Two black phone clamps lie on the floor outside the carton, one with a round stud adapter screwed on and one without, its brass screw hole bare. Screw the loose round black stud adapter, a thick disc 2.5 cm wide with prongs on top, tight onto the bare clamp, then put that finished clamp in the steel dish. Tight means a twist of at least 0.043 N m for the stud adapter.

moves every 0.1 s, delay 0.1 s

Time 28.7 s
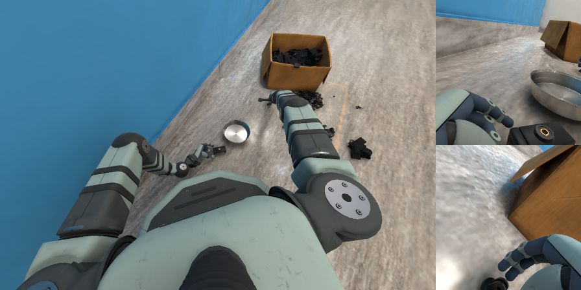C562 R581672416503599510529490595036t513515604i520564605m505563605r492534555e561588328 L494672333586549518520500402029t513490605i513432605m505463563r491466556e440589297 E483563

hold
hold
R501499500 Lt500496500i500504500
R501501500t500507499i500497499m500497499e503511495 L501500500t500495500i500505500
R501502500t500501500i500499500m500499500 Lt500495500
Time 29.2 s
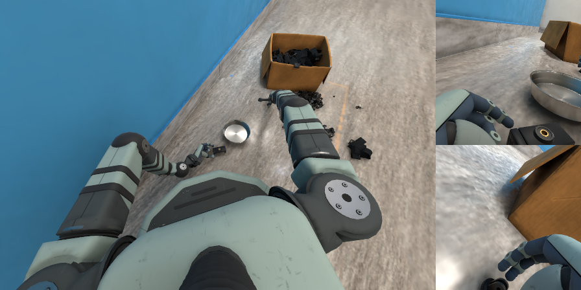C562 R581672416503599510529490595035t513515604i520563605m505563605r492534555e561588328 L494672333586549518520500402027t513488605i513434605m505463563r491466556e440589297 E483563

R501502500t500504500i500498500m500498500 Lt500495500i500505500
R500503500t501512498i500494500m500494499r499500498 L500499499t500496500i500504500
R500502500t500500501i500499500m500499500r499500500 Lt500496500i500504500
L500499500t500496500i500504500
Rt499493501 Lt500498500i499500500
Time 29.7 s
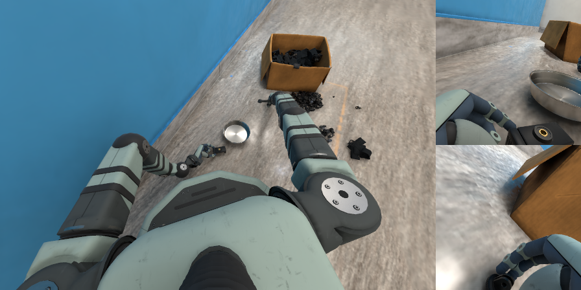C562 R582675416503599510529490595026t513521605i520560605m505559605r491534555e563596325 L495673333586549518520500402018t513482605i513440605m505463563r491466556e440590296 E483563

Lt501491498i501508498m500500499r500500499
Lt501482495i502518495m500500497r500500497
Lt502475492i503525492
Li503524492m500500497
Lt502475491i504525491m500500497r500500498
